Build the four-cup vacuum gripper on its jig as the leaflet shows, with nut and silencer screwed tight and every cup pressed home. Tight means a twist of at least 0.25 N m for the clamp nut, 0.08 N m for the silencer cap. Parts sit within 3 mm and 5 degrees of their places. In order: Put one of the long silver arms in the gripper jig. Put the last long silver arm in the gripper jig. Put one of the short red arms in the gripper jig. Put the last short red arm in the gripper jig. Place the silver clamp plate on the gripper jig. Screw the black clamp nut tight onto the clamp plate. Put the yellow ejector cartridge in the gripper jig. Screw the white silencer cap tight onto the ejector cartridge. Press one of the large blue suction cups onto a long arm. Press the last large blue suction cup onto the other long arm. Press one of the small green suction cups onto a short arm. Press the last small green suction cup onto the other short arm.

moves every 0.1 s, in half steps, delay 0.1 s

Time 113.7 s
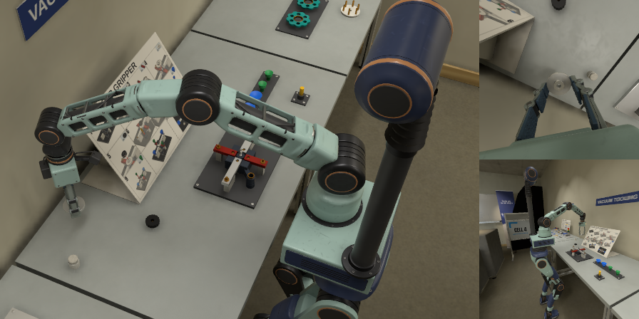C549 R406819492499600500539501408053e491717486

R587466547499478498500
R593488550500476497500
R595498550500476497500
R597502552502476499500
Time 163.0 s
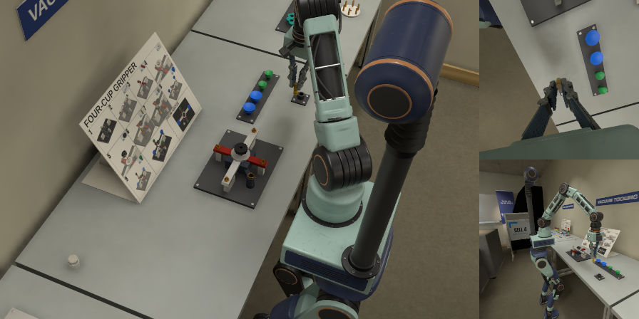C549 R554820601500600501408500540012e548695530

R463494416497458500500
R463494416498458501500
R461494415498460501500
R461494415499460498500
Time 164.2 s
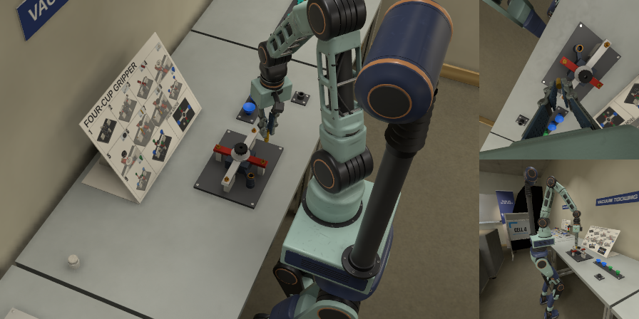C549 R528816546500600501415500448012e553678495

R466520424497462500500
R470534431497466500500
R481540456498480501500
R493534480498490501500
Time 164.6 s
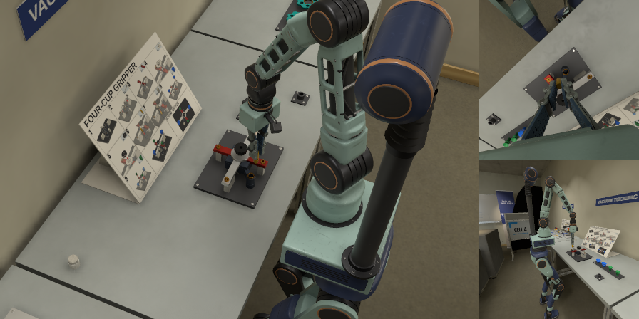C549 R521823530500600500432501427012e550678494

R498520494
R499506498500500500500
hold
hold
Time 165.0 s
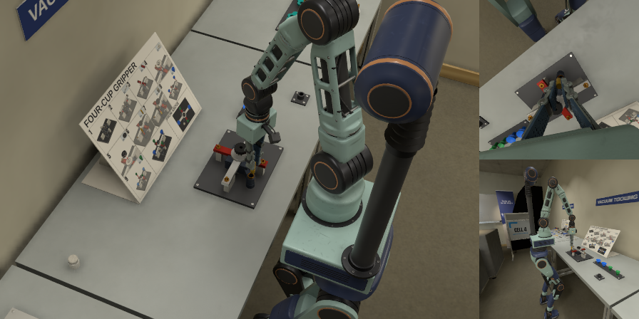C549 R521825529500600500433500426012e548679496

R496504498
R493510495
R493512495
R497514497
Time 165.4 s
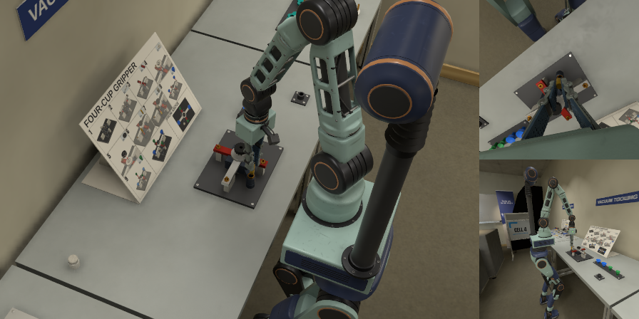C549 R520827528500600500433500426012e546680497

R500518500500500503500
R500520500
R500522500
R500526500
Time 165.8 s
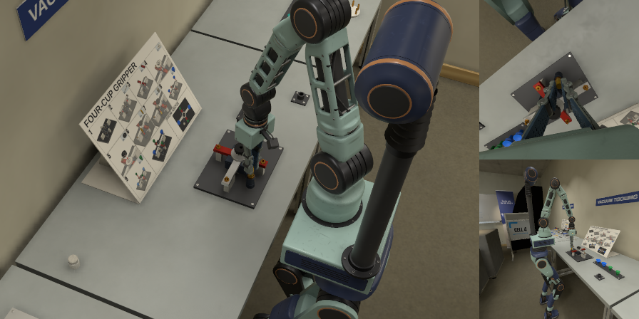C549 R520831528499600500433499426012e544681501

R498526501
R498522501
R500512500
R500504500
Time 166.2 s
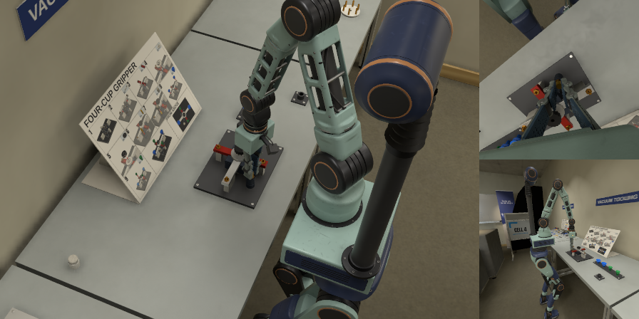C549 R520835528500600500433500426012e540684504

hold
hold
R500504500500500500534
hold
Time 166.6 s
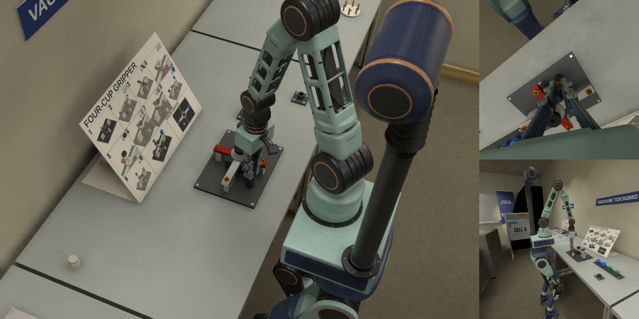C549 R520835528499600500433499426014e540684505

R500502500
hold
hold
hold
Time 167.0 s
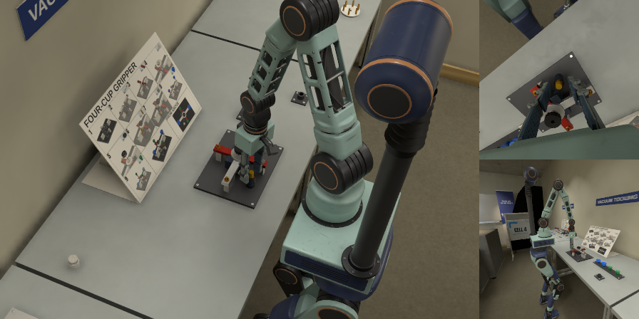C549 R520836528499600500433499426046e540684505

hold
R500498500
R500490500
R500474500
R495450497500498500500
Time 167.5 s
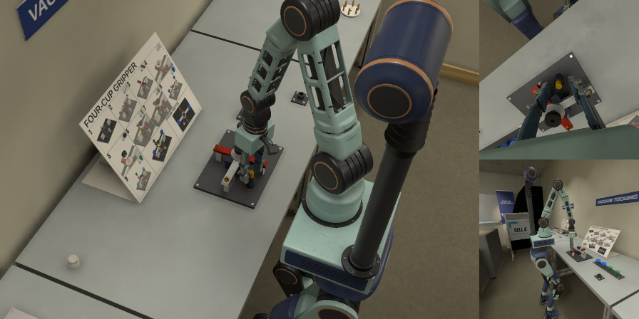C549 R520833528499600500433499426046e542682502

R486424493500494500500
R470414483499488498500
R451418471499480498500
R432440461500470500500
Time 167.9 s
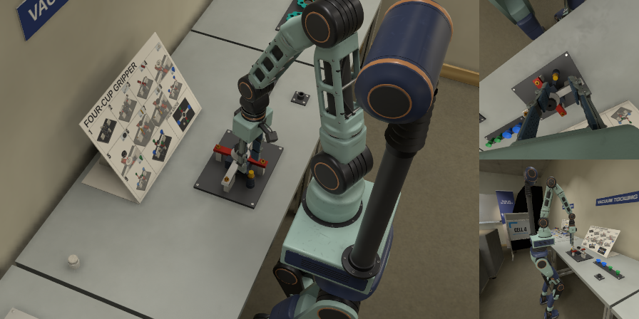C549 R515818526499600500438500422046e553677488

R420468453500464500500
R410492448499462498500
R409508446499462498500
R412514446498462501500
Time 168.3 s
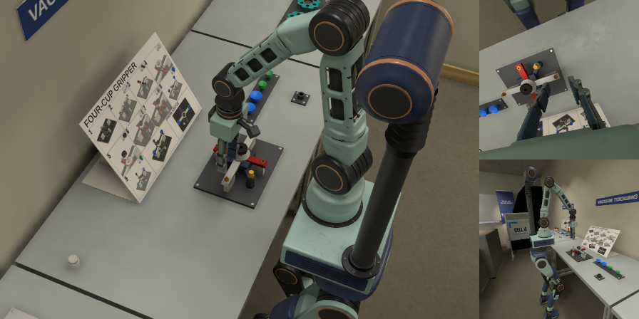C549 R497812515501600500461501408046e547678487

R412516446498462501500
R413516448498462501500
R410518448500462503500
R412516446500462503500e441526517
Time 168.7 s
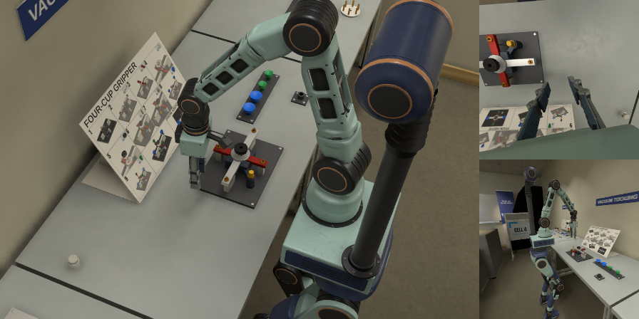C549 R478815504501600500489500401046e534682490

R413516448498462501500
R412516449498462501500
R412516446500462503500
R413516448500462503500
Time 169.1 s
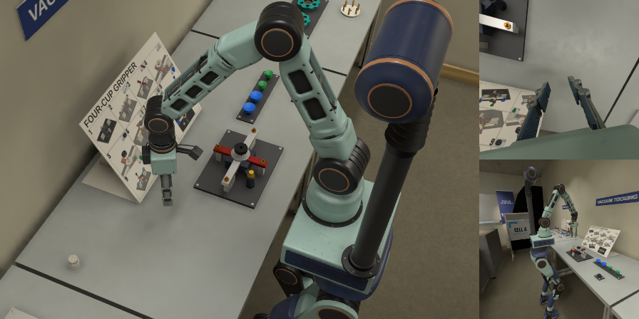C549 R459819493501600500518500402046e520689492

R413516448500462503500
R413518448498464501500
R412516446498462501500
R412516449500462503500
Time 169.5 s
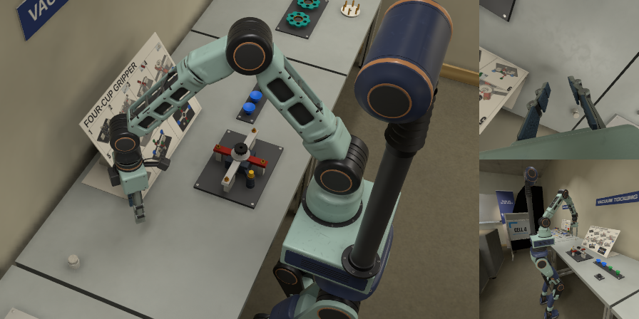C549 R440822481501600500545499411046e506700491

R413518448500462503500
R413518448500462503500
R410522448500462503500
R415528449500464503500
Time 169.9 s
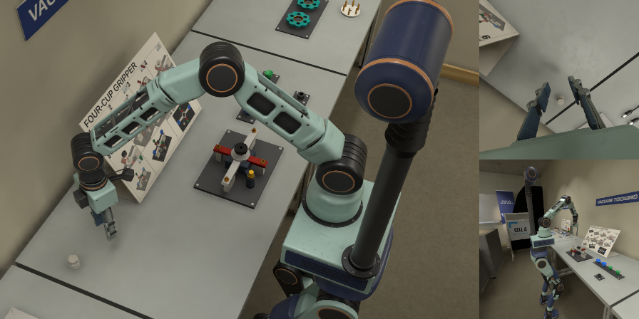C549 R420826470501600500569499427046e492715487

R420536453500466503500
R438540464500474503500
R463538479500484503500
R484528490500492503500
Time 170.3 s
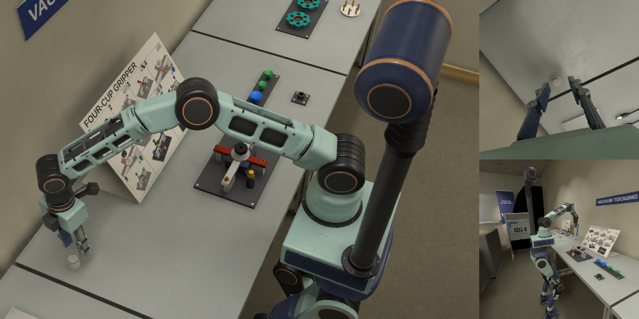C549 R405834461501600500583499445046e483732481

R495512497
hold
hold
hold
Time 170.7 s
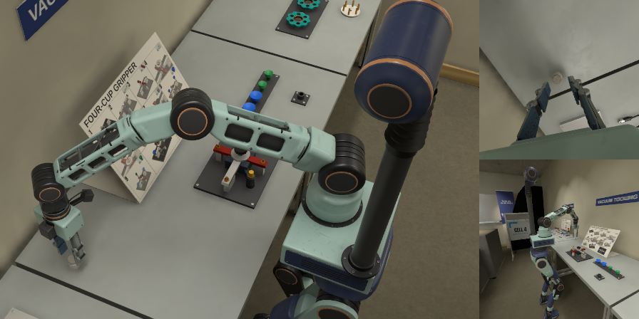C549 R404836460500600500584500447046e482733481

R497514505
R497528508
R497536505
R498538501
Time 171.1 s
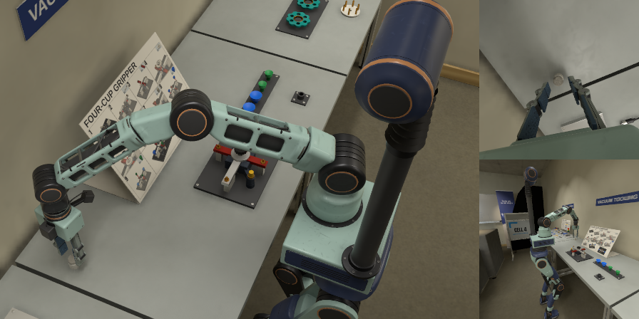C549 R403841462500600500584500446046e481736481

R500538500
R500530500
R501516502
hold
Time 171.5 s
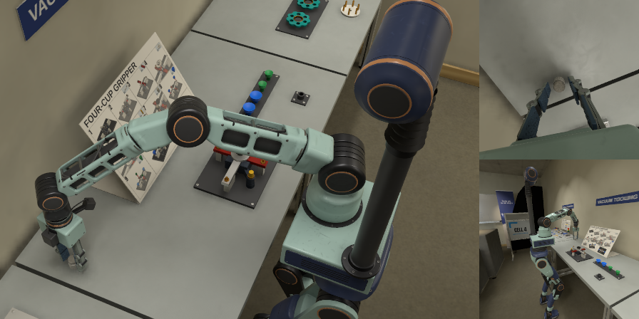C549 R403847462500600500584500446046e480740481

hold
R500500500
R500500500500500500460
R500500500500500500460
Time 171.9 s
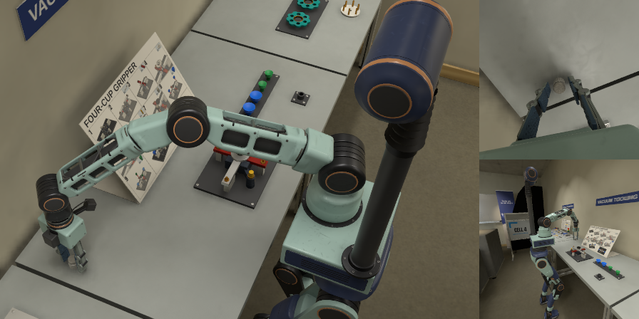C549 R403847462500600500584500446045e480739481

R500500500500500500460
R500500500500500500465
hold
hold
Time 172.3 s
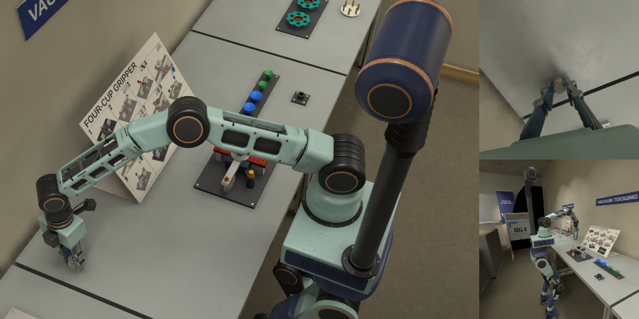C549 R403847462500600500584500446027e480739481

R500498500
R501482502
R508464503500496500500
R531448518500486500500
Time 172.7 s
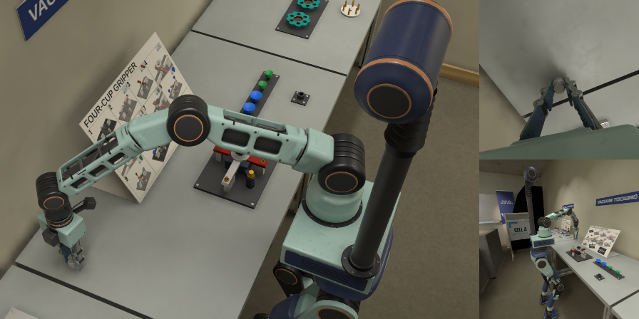C549 R405842463499600500586501449026e481736482

R554442533500476500500
R575448544499468498500
R586464548500464497500
R588480551500462497500
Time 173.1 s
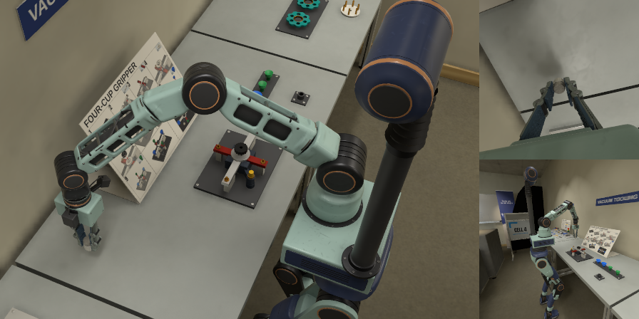C549 R421833472499600500596501471026e491718492

R588486551500462497500
R588488551500462497500
R588488551499462498500
R587488549499462498500e560460549
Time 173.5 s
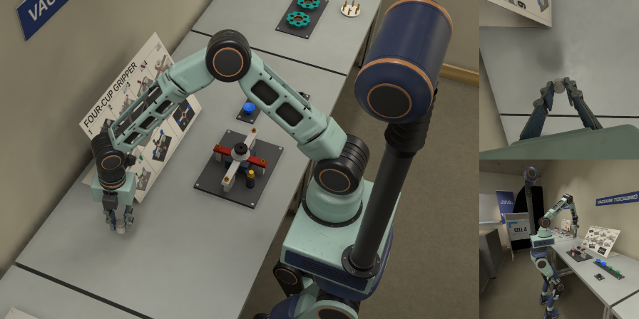C549 R439830482499600500600501496026e504705501

R588488554500462497500
R588488554500462497500
R588488551499462498500
R588488551500462500500
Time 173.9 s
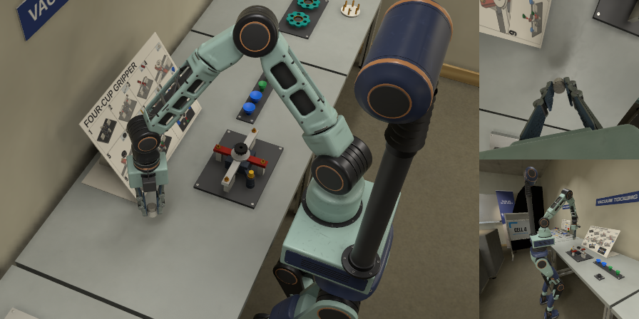C549 R458828493499600500597501525026e518697510

R588488551502462499500
R587488552500462497500
R587490552499462498500
R590490552500462500500
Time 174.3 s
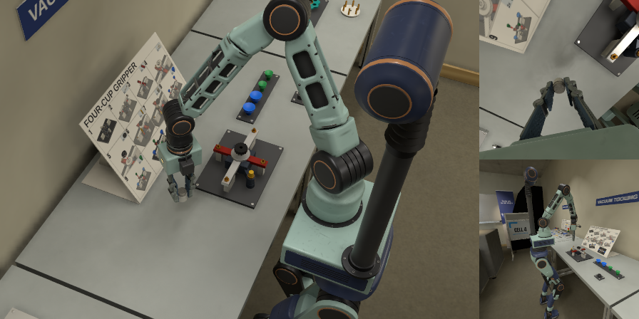C549 R478825505499600500586501552026e535690514

R588488551500462500500
R585488551500462497500
R587490552500462497500
R588492554502460499500
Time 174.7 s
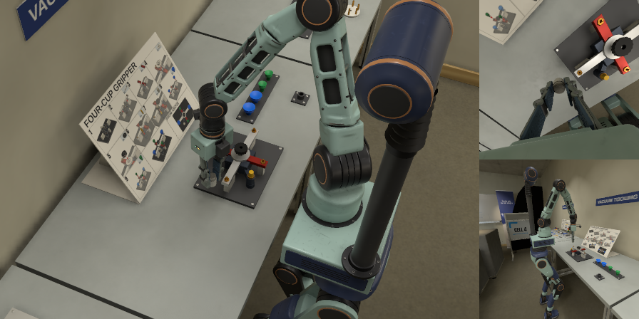C549 R497823516500600500567500574026e552685514

R588494551500460500500
R584502549500464500500
R576512546502468499500e562508520
R554524533502476499500e548520541
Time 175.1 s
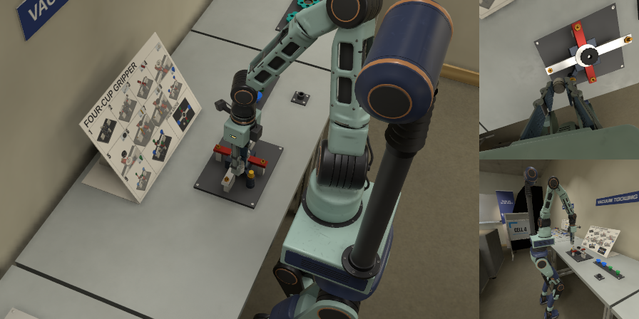C549 R515824526500600500544501590026e567684515

R531528518502486499500e526522543
R511518507e505514525
R501506502e498504507
R500502500500500500500e497500500
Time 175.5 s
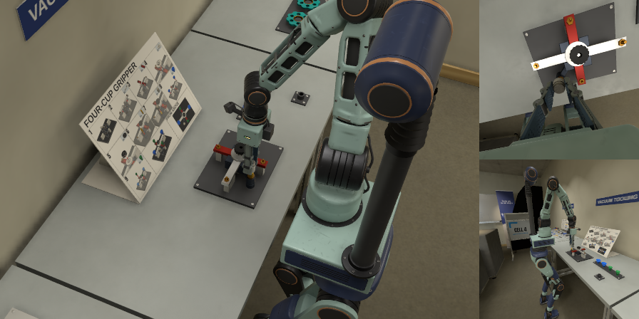C549 R519828528500600500539500592026e571687521

hold
hold
R503504500502500499500
R507510502
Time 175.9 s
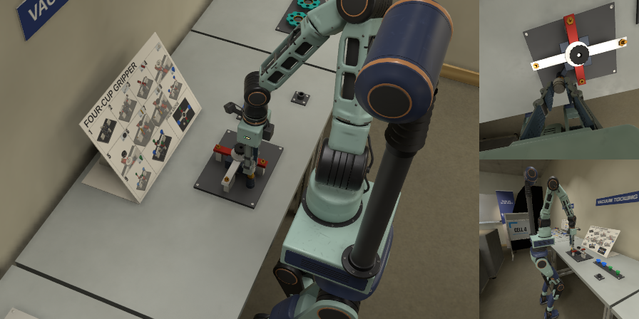C549 R520828529500600500539500592026e570687521

R504514502
R503516500
R500516500
R500516500502500499500
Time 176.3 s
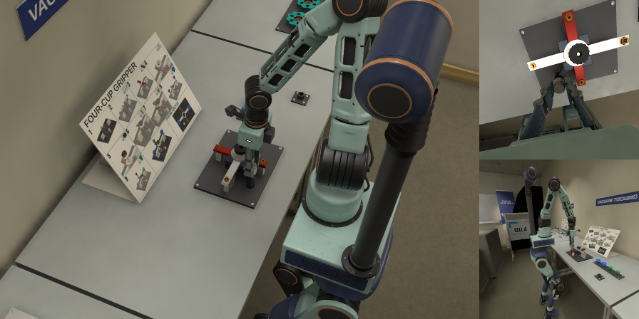C549 R520832529501600501539499592026e568688524

R500516500
R499516498
R500510500
hold
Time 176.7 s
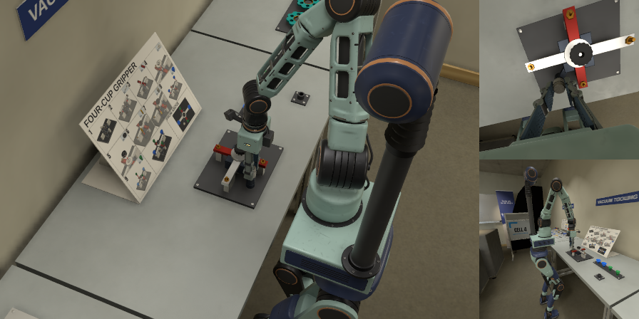C549 R520834529501600501538499592026e565690525

hold
R502506499500544500500
R502506499500590500500
R502506499500606500500
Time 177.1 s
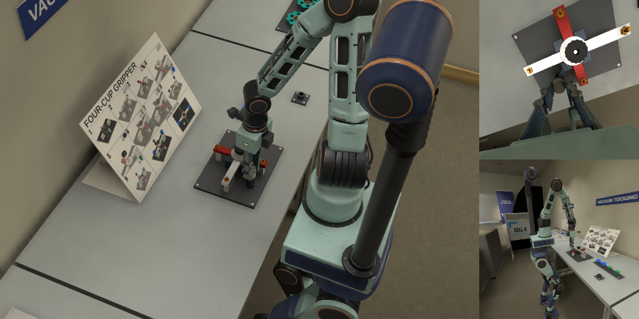C549 R520834529501600501573499568026e563688523

R503506500500608500500
R503506500500608500500
R503506500500608500500
R503506500500608500500
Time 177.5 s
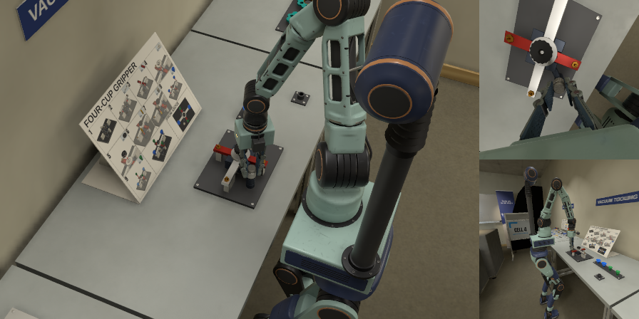C549 R520834529501600501600499505026e557685517

R503506500500608500500
R503506500502608499500
R503506500502608499500
R503506500502608499500
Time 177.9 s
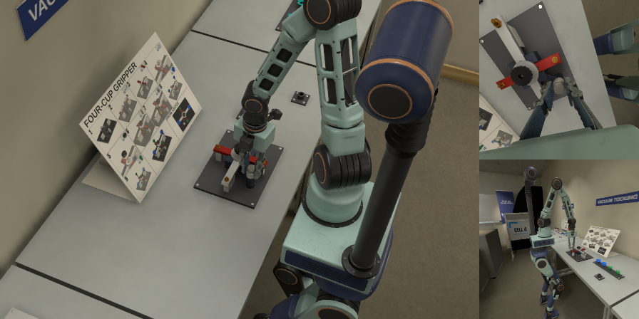C549 R520834529501600501573500431026e551684512

R503506500502608499500
R504506502502608499500
R504506502503610500500
R504504502503608500500
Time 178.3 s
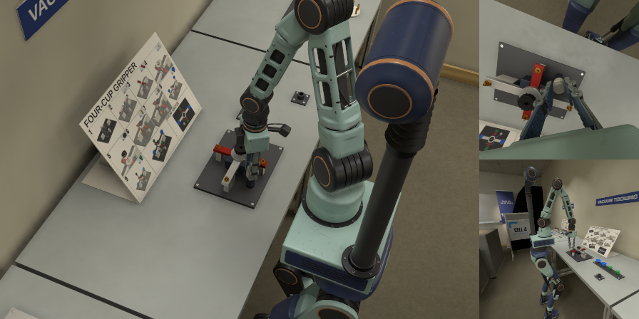C549 R520834529501600501501501400026e547683508

R504504502502608499500
R504504502502610499500
R505504503502610499500e480502488
R505504503502610499500
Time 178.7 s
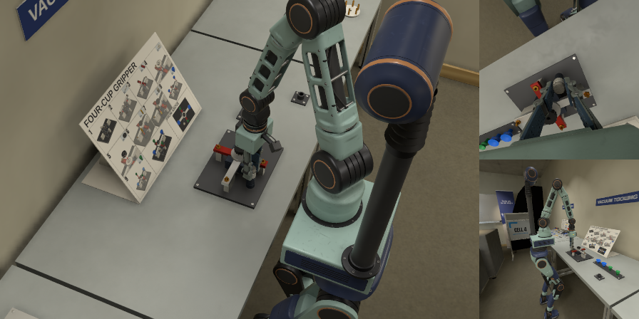C549 R520834528500600500428501431026e543683505

R505504503502608499500
R505502503503608497500
R507502505503608497500
R507502505503608497500
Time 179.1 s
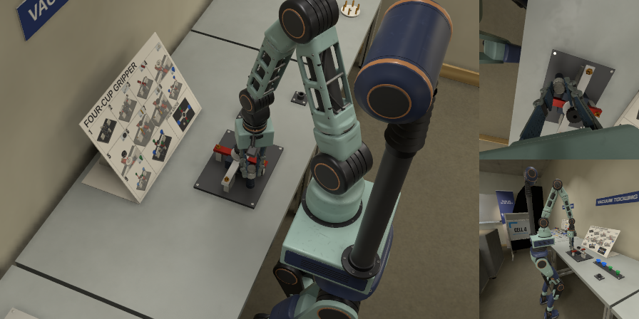C549 R520834528500600500401500513026e539683501

R507502505503608497500
R507502505503608497500
R508500506504608499500
R508500506504610499500
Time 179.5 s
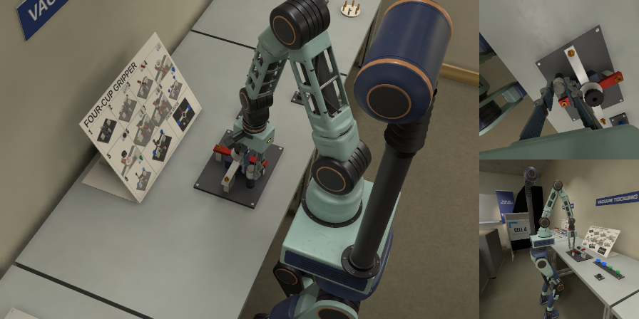C549 R519834528500600500433500575026e534683497

R510500505503608497500
R510500505504608499500e480504483
R510500505504610499500e482504482
R511498507504608499500
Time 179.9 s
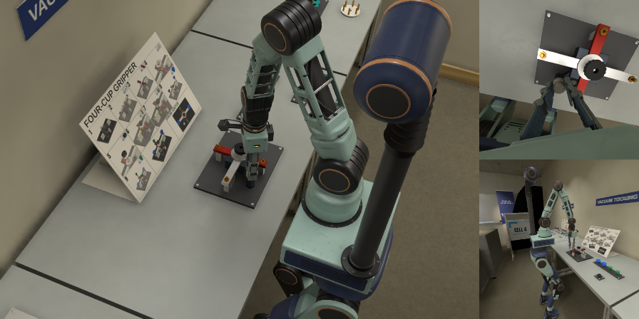C549 R519834528500600500508500600026e530684494

R511498507503600497500
R511498507503564497500
R511498507503526497500
hold
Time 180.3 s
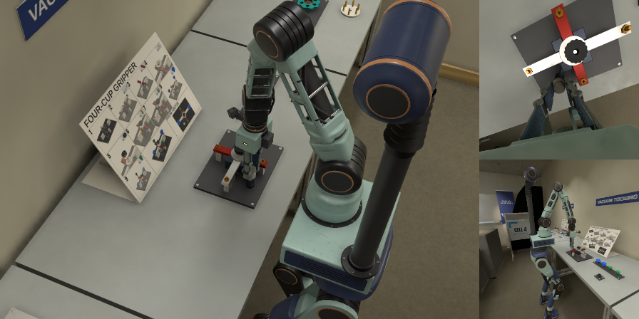C549 R519834528500600499553501585026e527685491

hold
R505498503503498497513
R501498502503488497500
R500498500500452497500
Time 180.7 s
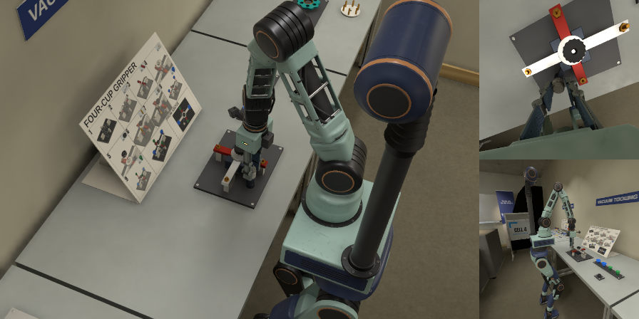C549 R520834529500600500550500586039e527685490

R499502498500416497500
R500502500499400498500
R500500500499396498500
R500500500499398498500
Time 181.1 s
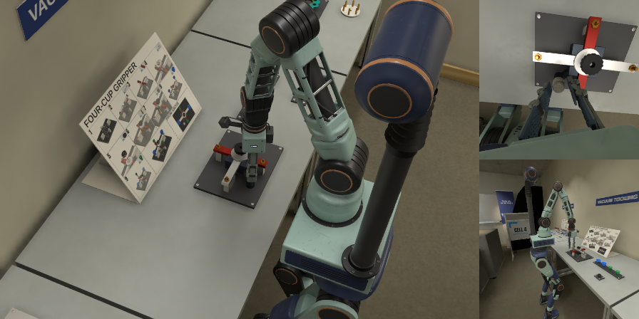C549 R520834528502600501473500596039e531684494

R499500498497398500500
R500500500497398500500
R500500500498396501500
R500500500499398498500
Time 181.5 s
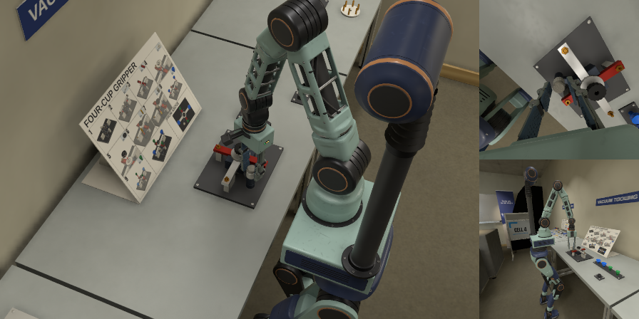C549 R520834528501600501418500557039e535683498

R500500500499398498500
R498500501497398500500
R500500500497398500500
R500498500500398500500
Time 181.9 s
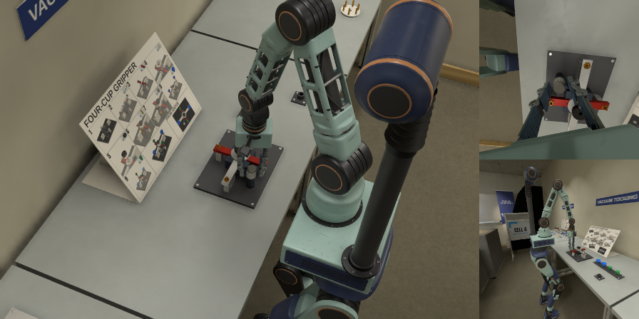C549 R520834529501600501404501474039e539683501

R500500500500398500500
R502500499497398500500
R500500500497398500500
R500500500499398498500
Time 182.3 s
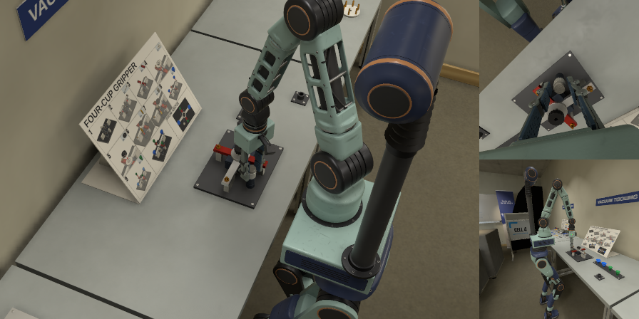C549 R520834529501600501450501414039e543683505

R500500500499398498500
R500500500500396500500
R501500502498398501500
R502500499497398500500
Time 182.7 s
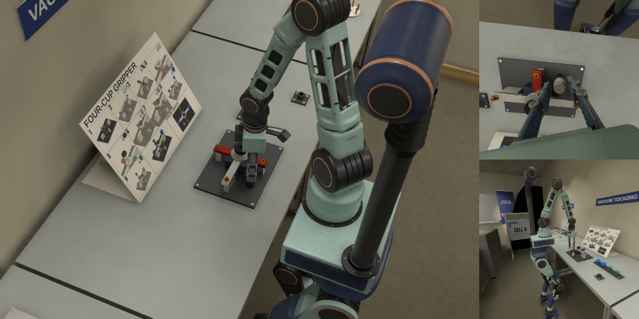C549 R520834529501600501516501401039e547683509

R500500500499398498500
R500500500500398500500
R500500500500398500500
R500500500500396500500
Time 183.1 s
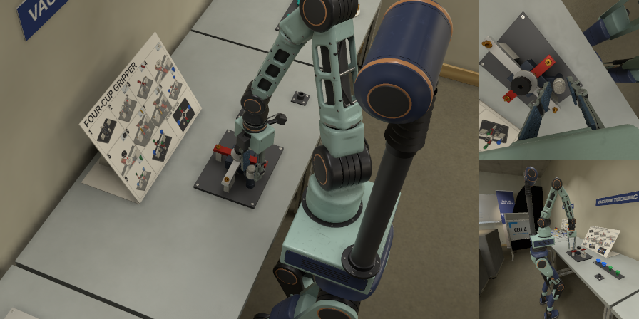C549 R520834529501600501586500450039e552684512

R500500500498396501500
R500500500497398500500
R500500500500398500500
R500500500500398500500
